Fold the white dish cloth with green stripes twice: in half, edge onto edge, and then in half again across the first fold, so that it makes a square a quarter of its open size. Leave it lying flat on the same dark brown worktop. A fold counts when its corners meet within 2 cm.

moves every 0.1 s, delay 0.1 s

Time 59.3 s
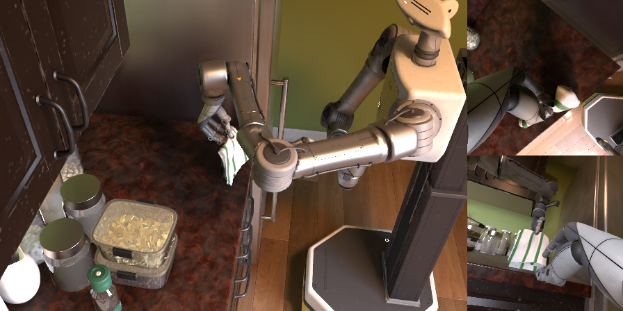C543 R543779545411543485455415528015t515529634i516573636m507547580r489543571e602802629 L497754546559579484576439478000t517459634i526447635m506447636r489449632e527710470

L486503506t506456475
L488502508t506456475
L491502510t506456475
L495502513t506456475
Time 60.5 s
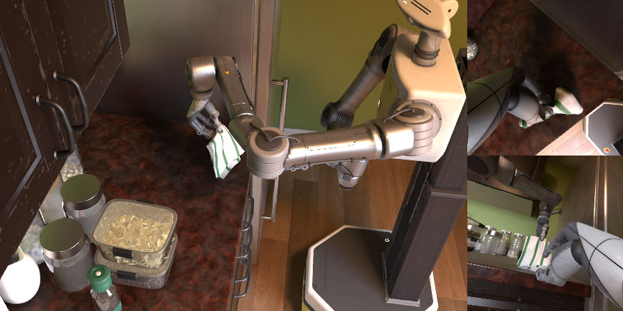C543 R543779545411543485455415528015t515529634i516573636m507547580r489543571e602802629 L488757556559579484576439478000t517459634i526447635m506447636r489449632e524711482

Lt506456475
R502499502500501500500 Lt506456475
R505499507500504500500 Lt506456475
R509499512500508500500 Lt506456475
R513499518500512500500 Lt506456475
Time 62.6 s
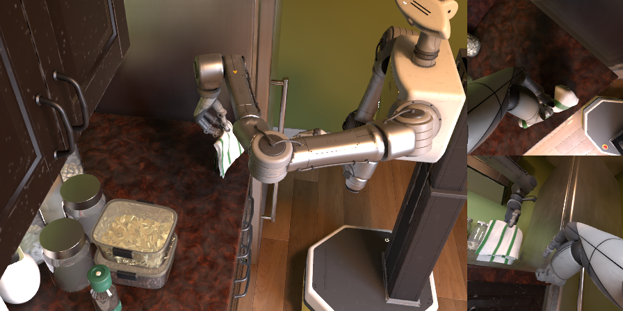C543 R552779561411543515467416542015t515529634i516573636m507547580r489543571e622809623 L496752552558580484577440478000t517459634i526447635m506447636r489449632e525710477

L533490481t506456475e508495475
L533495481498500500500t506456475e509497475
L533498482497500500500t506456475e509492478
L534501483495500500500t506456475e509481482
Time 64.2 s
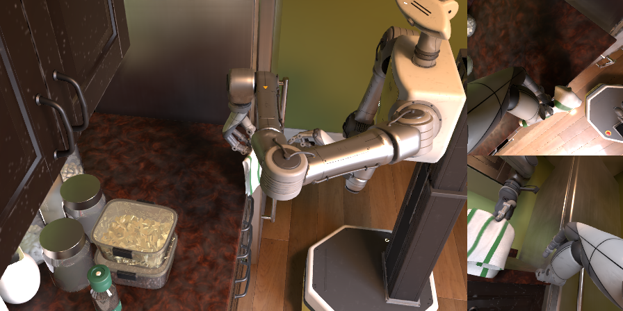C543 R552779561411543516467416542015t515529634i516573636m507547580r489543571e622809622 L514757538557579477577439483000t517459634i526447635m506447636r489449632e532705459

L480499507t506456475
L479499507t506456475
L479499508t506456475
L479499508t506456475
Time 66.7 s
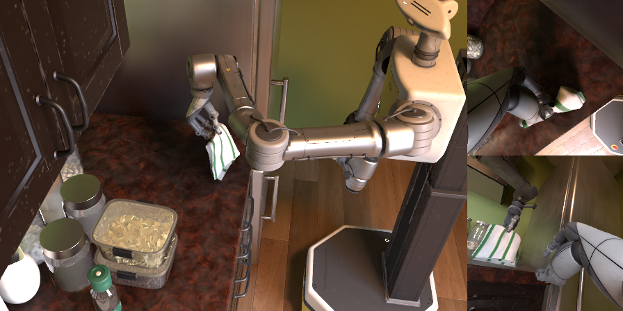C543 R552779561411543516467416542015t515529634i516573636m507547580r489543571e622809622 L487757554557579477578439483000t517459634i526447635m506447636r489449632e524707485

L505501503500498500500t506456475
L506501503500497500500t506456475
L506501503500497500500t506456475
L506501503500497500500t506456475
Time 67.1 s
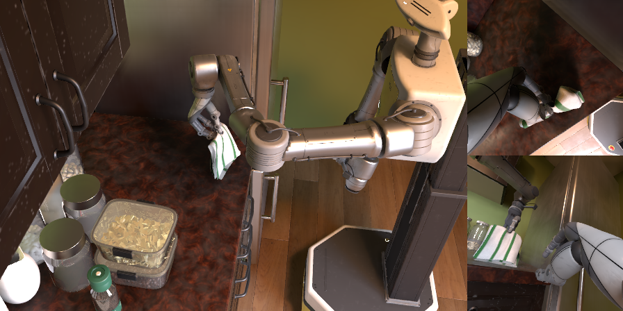C543 R552779561411543516467416542015t515529634i516573636m507547580r489543571e622809622 L489758555557579479578439485000t517459634i526447635m506447636r489449632e524707484

L506501503500497500500t506456475
L504500502500498500500t506456475
Lt506456475
Lt506456475
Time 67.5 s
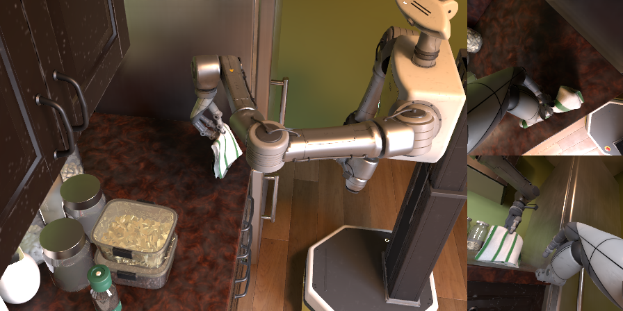C543 R552779561411543516467416542015t515529634i516573636m507547580r489543571e622809622 L490758556558579481579439488000t517458634i526447635m506447636r489449632e524708484

Lt506456475
Lt506456475
Lt506456475m499516491
Lt506456475
L502500501t506456475
L501502503t506456475
L500503504t506456475
L499503504t506456475
L499503504t506456475
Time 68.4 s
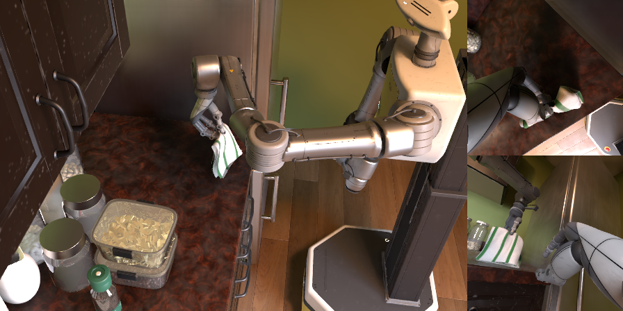C543 R552779561411543516467416542015t515529634i516573636m507547580r489543571e622809622 L490759557558579481578439488000t517458634i526447635m507447636r489449632e524708485

L499503504t506456475
L499503504t506456475
Lt506456475
Lt506456475
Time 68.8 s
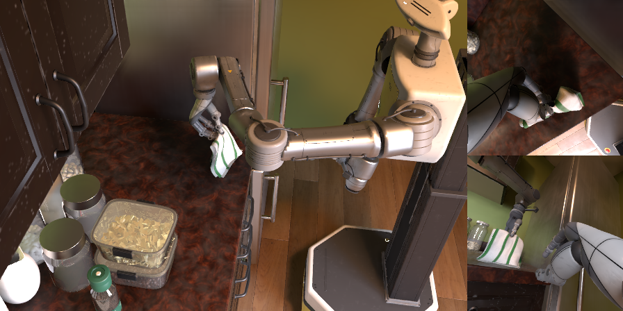C543 R552779561411543516467416542015t515529634i516573636m507547580r489543571e622809622 L489761559558579481578439488000t517458634i526447635m507447636r489449632e523709487

Lt506456475
Lt506456475
Lt506456475
Lt506456475
L501499500t506456475
L501499499t506456475
Lt506456475
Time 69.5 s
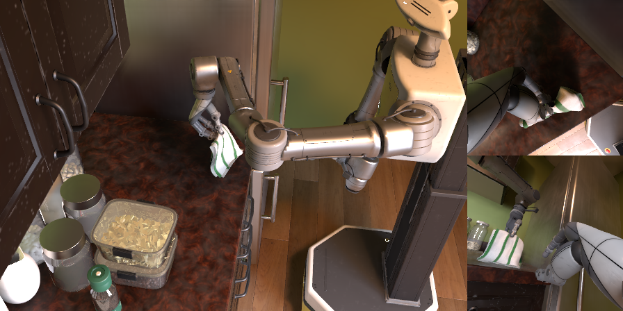C543 R552779561411543516467416542015t515529634i516573636m507547580r489543571e622809622 L489761559558579481579439488000t517458634i526447635m507447636r489449632e523709487

L502499500t506456475
Lt506456475
Lt506456475
Lt506456475
Lt506456475
L502496501500499500500t506456475
L503492501499497501500t506456475
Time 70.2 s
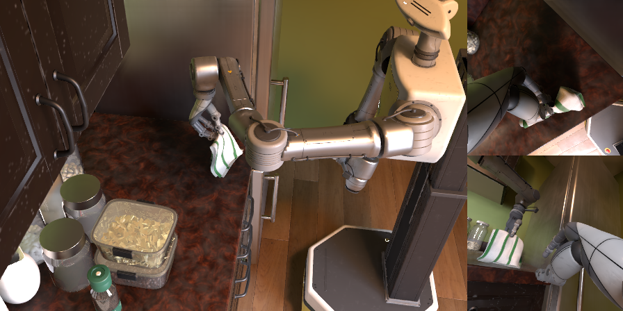C543 R552779561411543516467416542015t515529634i516573636m507547580r489543571e622809622 L489761559558579481579439489000t517458634i526447635m507447636r489449632e523709487

L503490501499497501500t506456475
L503490501499497500500t506456475
L503490501499497500500t506456475
L503491501499497500500t506456475
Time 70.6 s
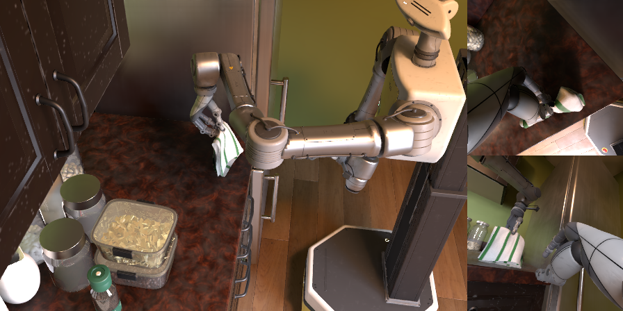C543 R552779561411543516467416542015t515529634i516573636m507547580r489543571e622809622 L490757559559579483579439493000t517458634i526447635m507447636r489449632e523707487

L502494501t506456475
Lt506456475
Lt506456475
Lt506456475
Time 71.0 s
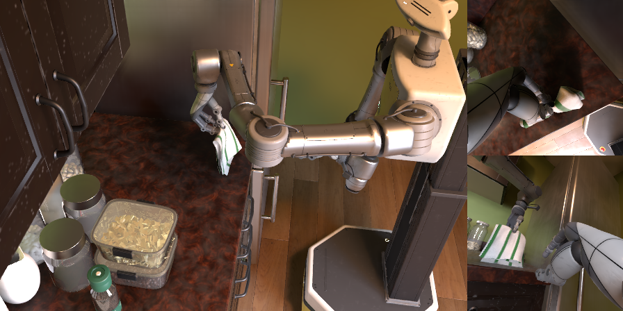C543 R552779561411543516467416542015t515529634i516573636m507547580r489543571e622809622 L490756559559579484579439495000t517458634i526447635m507447636r489449632e523706487

Lt506456475
Lt506456475
Lt506456475
Lt506456475
Lt506456475
Lt506456475
L501497501498500501500t506456475
L501495503495500501500t506456475e499492512
L501493504494500501500t506456475e499487515
L500493504494500501500t506456475e500486514
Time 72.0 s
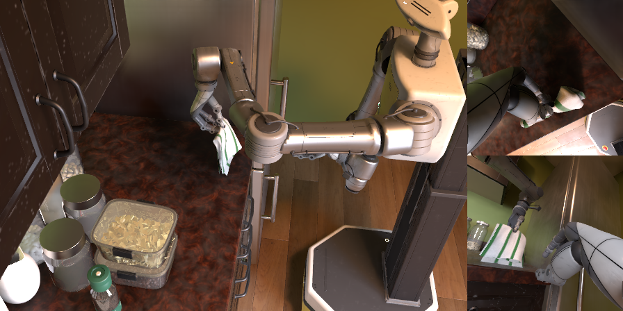C543 R552779561411543516467416542015t515529634i516573636m507547580r489543571e622809622 L490754560559578480580440497000t517458634i526447635m507447636r489449632e523705489

Lt506456475e500492509
Lt506456475
L502501500t506456475
L503503500501500500500t506456475e500497500
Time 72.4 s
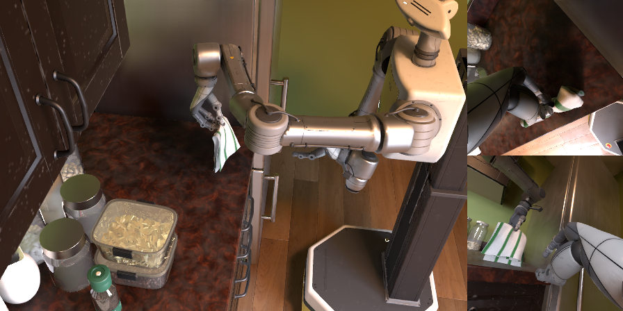C543 R552779561411543516467416542015t515529634i516573636m507547580r489543571e622809622 L490753560558578477580440500000t517458634i526447635m507446636r489449632e523701493

L503504501502500500500t506456475e501498496
L503504501503499500500t506456475e500503496
L503505500503499500500t506456475e500506495
L502504500504500499500t506456475e500506495
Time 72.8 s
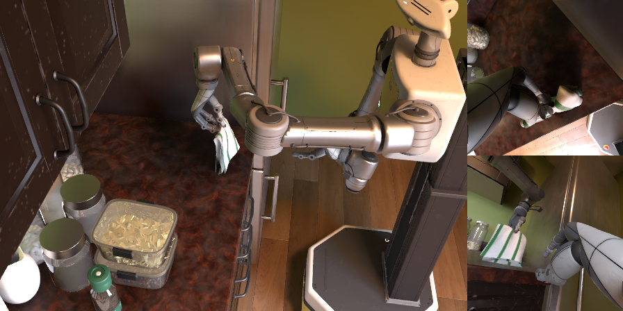C543 R552779561411543516467416542015t515529634i516573636m507547580r489543571e622809622 L491755561558578479580440499000t517458634i526447635m507446636r489449632e523700491

L503503501505500499500t506456475
L504504502505500499500t506456475
L503504502505500500500t506456475
L503504501504500500500t506456475
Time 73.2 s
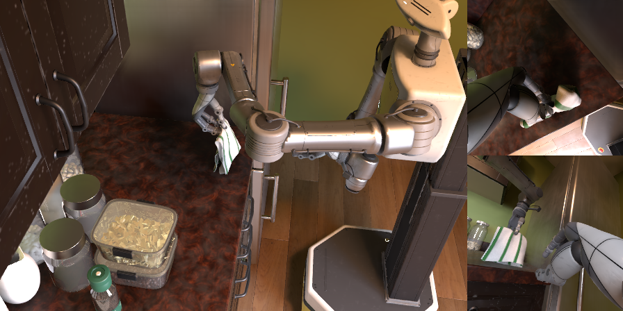C543 R552779561411543516467416542015t515529634i516573636m507547580r489543571e622809622 L491758561559579484579439495000t517458634i526447635m507447636r489449632e523703488

Lt506456475
L502500500501500499500t506456475
Lt506456475
Lt506456475
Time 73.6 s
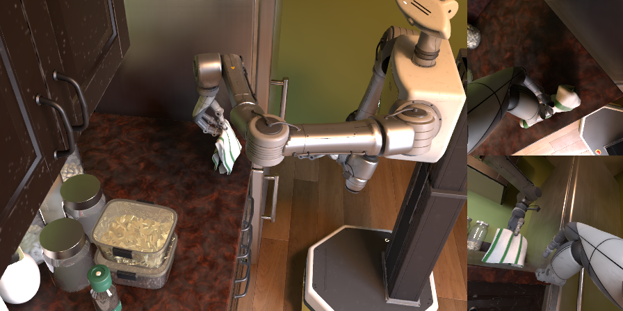C543 R552779561411543516467416542015t515529634i516573636m507547580r489543571e622809622 L492759562560579487579439493000t517458634i526447635m507447636r489449632e524704486

Lt506456475
Lt506456475
Lt506456475
Lt506456475
Lt506456475
Lt506456475
Lt506456475
Lt506456475
Lt506456475
Lt506456475
Lt506456475
L501498501500500501500t506456475
L501495500501500503500t506456475
L501492499502500504500t506456475
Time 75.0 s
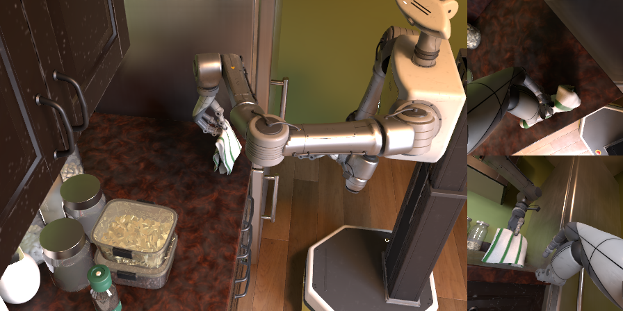C543 R552779561411543516467416542015t515529634i516573636m507547580r489543571e622809622 L492759562559580487580440492000t517458634i526447635m507446636r489449632e524704486

L500487498503500506500t506456475
L500483497504501509500t506456475
L500479496505501512500t506456475
L500478495505501513500t506456475
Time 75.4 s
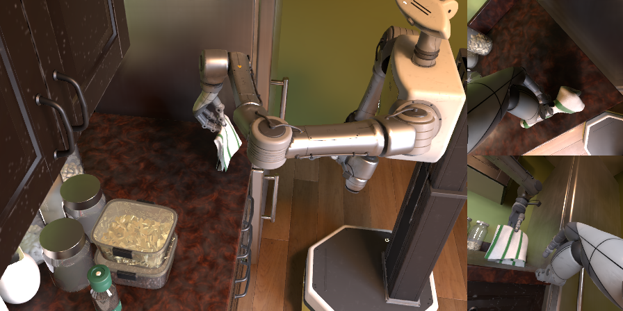C543 R552779561411543516467416542015t515529634i516573636m507547580r489543571e622809622 L491753561550586491586450489000t517458634i526447635m507447636r489449632e525702481

L499483495504500514500t506456475
L499489495503500515500t506456475
L500493495503500516500t506456475
L500495496503500516500t506456475
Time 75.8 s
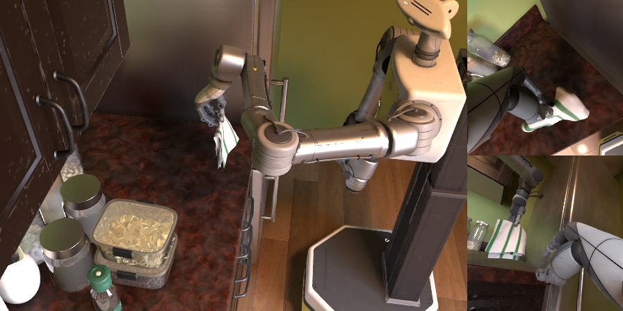C543 R552779561411543516467416542015t515529634i516573636m507547580r489543571e622809622 L489747558529596496595470486000t517458634i526447635m507446636r489449632e527699473

L501496497502500513500t506456475e504500488
L501497497502500511500t506456475e504499489
L501497498502500508500t506456475
L501498499501500506500t506456475
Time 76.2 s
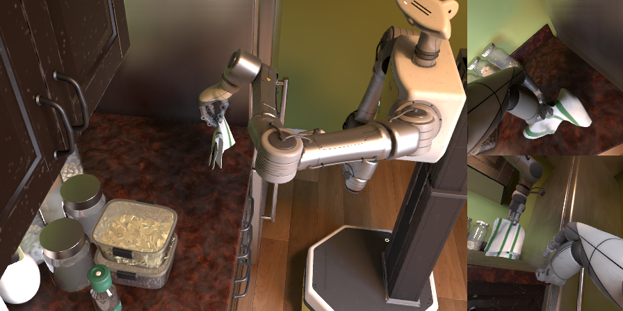C543 R552779561411543516467416542015t515529634i516573636m507547580r489543571e622809622 L488746557511599499598489486000t517458634i526447635m507446636r489449632e529699467

Lt506456475
Lt506456475
L501499501t506456475
Lt506456475
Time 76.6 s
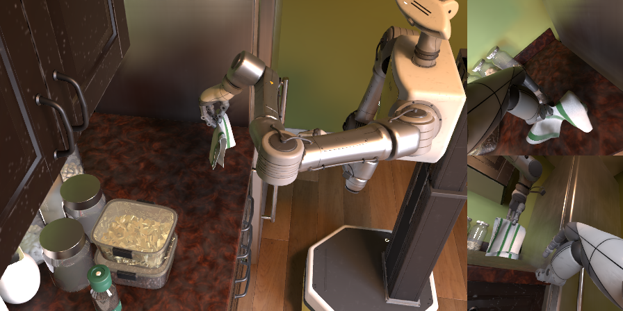C543 R552779561411543516467416542015t515529634i516573636m507547580r489543571e622809622 L488746557507600499599493486000t517458634i526447635m507446636r489449632e530699466

Lt506456475
Lt506456475
Lt506456475
Lt506456475
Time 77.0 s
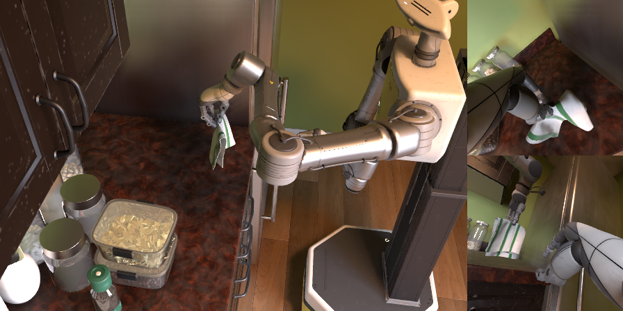C543 R552779561411543516467416542015t515529634i516573636m507547580r489543571e622809622 L488746557507600499599493486000t517458634i526447635m507446636r489449632e530699466

Lt506456475
Lt506456475
Lt506456475
Lt506456475
Lt506456475
Lt506456475
Lt506456475
Lt506456475
Lt506456475
Lt506456475
Lt506456475
Lt506456475
Lt506456475
Lt506456475
Lt506456475
Lt506456475
Lt506456475
Lt506456475
Lt506456475
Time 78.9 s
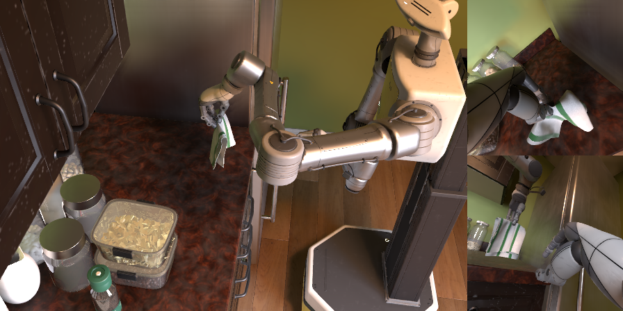C543 R552779561411543516467416542015t515529634i516573636m507547580r489543571e622809622 L488746557507600499599493486000t517458634i526447635m507446636r489449632e530699466

Lt506456475
Lt506456475
Lt506456475
Lt506456475
Lt506456475
Lt506456475
Lt506456475
Lt506456475
Lt506456475
Lt506456475
Lt506456475
Lt506456475
Lt506456475
Lt506456475
Lt506456475
Lt506456475
Lt506456475
Lt506456475
Lt506456475
Lt506456475
Lt506456475
Lt506456475
Lt506456475
Lt506456475
Lt506456475
Lt506456475
Lt506456475
Lt506456475
Lt506456475
Lt506456475
Lt506456475
Lt506456475
Lt506456475
Lt506456475
Lt506456475
Lt506456475
Lt506456475
Lt506456475
Lt506456475
Lt506456475
Lt506456475
Lt506456475
Lt506456475
Lt506456475
Lt506456475
Lt506456475
Lt506456475
Lt506456475
Lt506456475
Lt506456475
Lt506456475
Lt506456475
Lt506456475
Lt506456475
Lt506456475
Lt506456475
Lt506456475
Lt506456475
Lt506456475
Lt506456475
Lt506456475
Lt506456475
Lt506456475
Lt506456475
Lt506456475
Lt506456475
Lt506456475
L503500500t506456475
L506504500t506456475
L509509499t506456475
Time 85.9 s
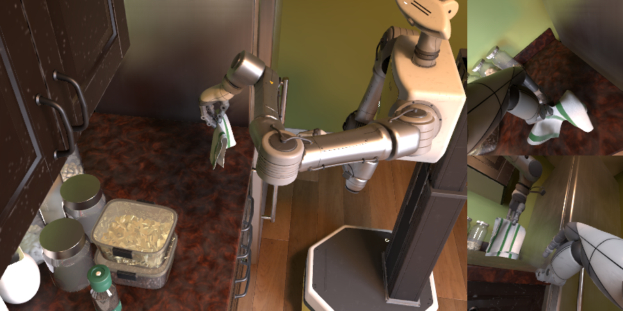C543 R552779561411543516467416542015t515529634i516573636m507547580r489543571e622809622 L488746557507600499599493486000t517458634i526447635m507446636r489449632e530699465

L514514498500500499500t506456475
L519515498t506456475
L524510497499500499500t506456475
L527504497t506456475
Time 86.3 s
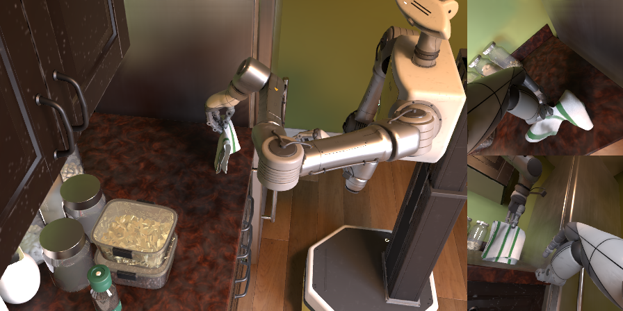C543 R552779561411543516467416542015t515529634i516573636m507547580r489543571e622809622 L494751556508600500599492486000t517458634i526447635m507446636r489449632e530703464

L528501497t506456475
L528501496t506456475
L528501496t506456475
L527503497t506456475
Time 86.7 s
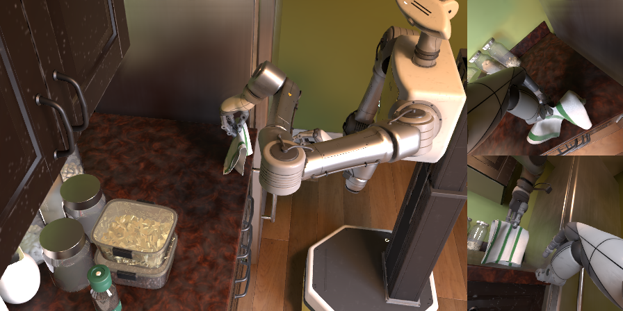C543 R552779561411543516467416542015t515529634i516573636m507547580r489543571e622809622 L505753554508600499599492486000t517458634i526447635m507446636r489449632e531704461

L527507498t506456475
L524511498t506456475e500504498
L518512498t506456475
L513512499t506456475
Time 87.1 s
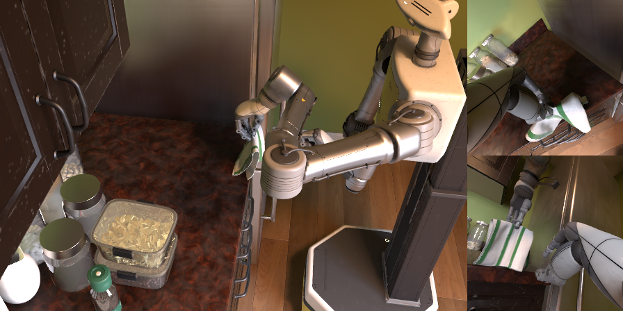C543 R552779561411543516467416542015t515529634i516573636m507547580r489543571e622809622 L515756553508600499599492486000t517458634i526447635m507446636r489449632e532705460

L509511500t506456475
L506507500t506456475
L503503500t506456475
Lt506456475
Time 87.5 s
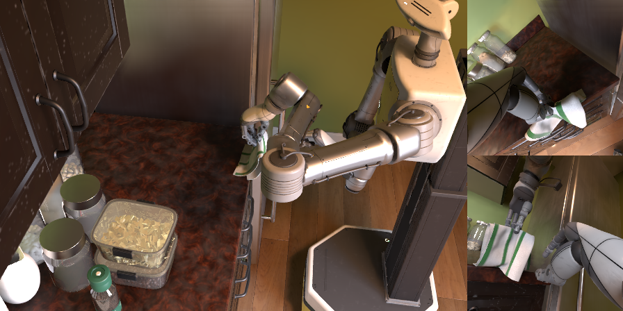C543 R552779561411543516467416542015t515529634i516573636m507547580r489543571e622809622 L519761552508600499599492486000t517458634i526447635m507446636r489449632e532708460

Lt506456475
Lt506456475
Lt506456475
Lt506456475
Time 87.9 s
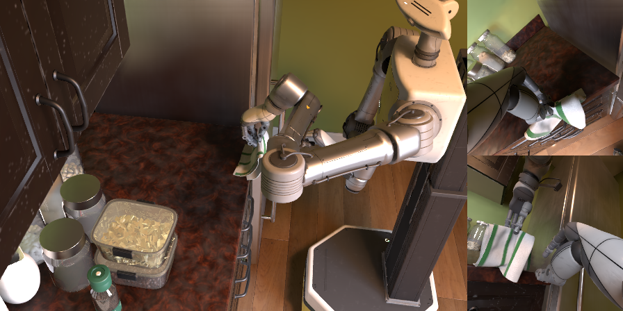C543 R552779561411543516467416542015t515529634i516573636m507547580r489543571e622809622 L520761552508600499599491486000t517458634i526447635m507446636r489449632e532708460

Lt506456475
Lt506456475
Lt506456475
Lt506456475
Lt506456475
Lt506456475
Lt506456475
Lt506456475
Lt506456475
Lt506456475
Lt506456475
Lt506456475
Lt506456475
Lt506456475
Lt506456475
Lt506456475
Lt506456475
Lt506456475
Lt506456475
Lt506456475
Lt506456475
Lt506456475
Lt506456475
Lt506456475
Lt506456475
Lt506456475
Lt506456475
Lt506456475
Lt506456475
Lt506456475
Lt506456475
Lt506456475
Lt506456475
Lt506456475
Lt506456475
Lt506456475
Lt506456475
Lt506456475
Lt506456475
Lt506456475
Lt506456475
Lt506456475
Lt506456475
Lt506456475
Lt506456475
Lt506456475
Lt506456475
Lt506456475
Lt506456475
Lt506456475
Lt506456475
Lt506456475
Lt506456475
Lt506456475
Lt506456475
Lt506456475
Lt506456475
Lt506456475
Lt506456475
Lt506456475
Lt506456475
Lt506456475
Lt506456475
Lt506456475
Lt506456475
Lt506456475
Lt506456475
Lt506456475
Lt506456475
Lt506456475
Lt506456475
Lt506456475
Lt506456475
Lt506456475
Lt506456475
Lt506456475
Lt506456475
Lt506456475
Lt506456475
Lt506456475
Lt506456475
Lt506456475
Lt506456475
Lt506456475
Lt506456475
Lt506456475
Lt506456475
Lt506456475
Lt506456475
Lt506456475
Lt506456475
Lt506456475
Lt506456475
Lt506456475
Lt506456475
Lt506456475
Lt506456475
Lt506456475
Lt506456475
Lt506456475
Lt506456475
Lt506456475
Lt506456475
Lt506456475
Lt506456475
Lt506456475
Lt506456475
Lt506456475
Lt506456475
Lt506456475
Lt506456475
Lt506456475
Lt506456475
Lt506456475
Lt506456475
Lt506456475
Lt506456475
Lt506456475
L503499501500499500500t506456475
L506499500500496499500t506456475
L508499500500494498500t506456475
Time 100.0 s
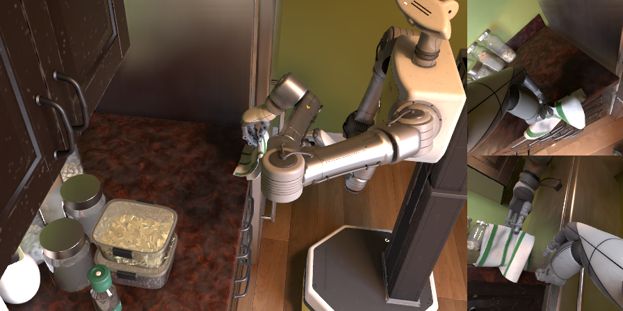C543 R552779561411543516467416542015t515529634i516573636m507547580r489543571e622809622 L520761552509600499599491487000t517458634i526447635m507446636r489449632e532708460

L509499500500493498500t506456475
L508498500499494498500t506456475
L505499500t506456475
Lt506456475
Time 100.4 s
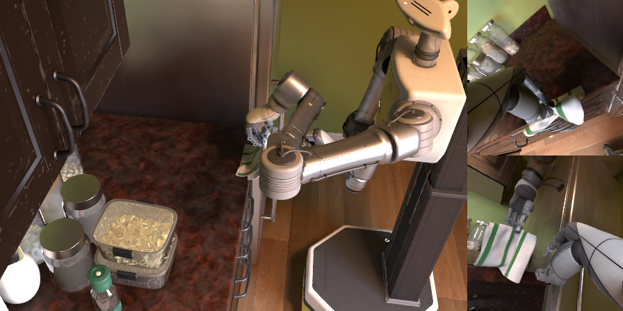C543 R552779561411543516467416542015t515529634i516573636m507547580r489543571e622809622 L523761552512599500599488496000t517458634i526447635m507446636r489449632e531708462

L501499501500500500500t506456475
Lt506456475
Lt506456475
Lt506456475
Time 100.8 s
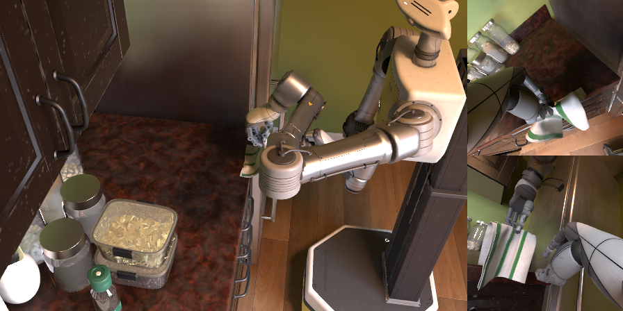C543 R552779561411543516467416542015t515529634i516573636m507547580r489543571e622809622 L523761552512599500599488496000t517458634i526447635m507446636r489449632e530708462

Lt506456475
Lt506456475
Lt506456475
Lt506456475
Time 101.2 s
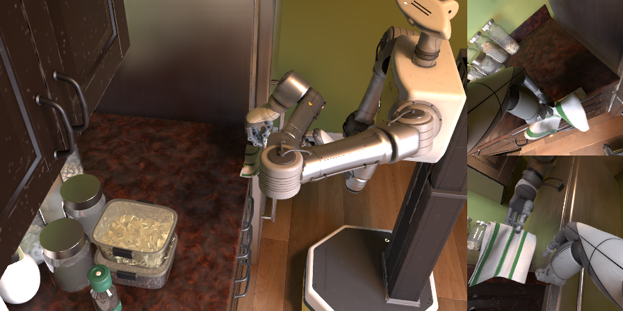C543 R552779561411543516467416542015t515529634i516573636m507547580r489543571e622809622 L523761552512599500599488496000t517458634i526447635m507446636r489449632e530708462

Lt506456475
Lt506456475
Lt506456475
Lt506456475
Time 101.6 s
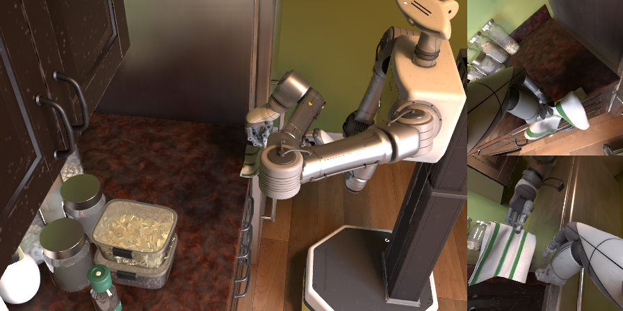C543 R552779561411543516467416542015t515529634i516573636m507547580r489543571e622809622 L523761552512599500599488496000t517458634i526447635m507446636r489449632e530708462

Lt506456475
Lt506456475
Lt506456475
Lt506456475
